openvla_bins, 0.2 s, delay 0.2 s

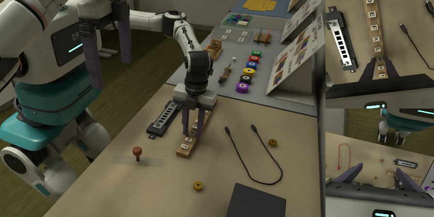R -120 -94 631, 0 82 57, 35 -54 76, 128. L 100 80 889, 0 82 57, 91 24 -35, 36. Base. Camera 613, 0 -82 -57

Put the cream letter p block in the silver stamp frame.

128 128 128 128 128 128 255 128 128 128 128 128 128 72 128 128 128
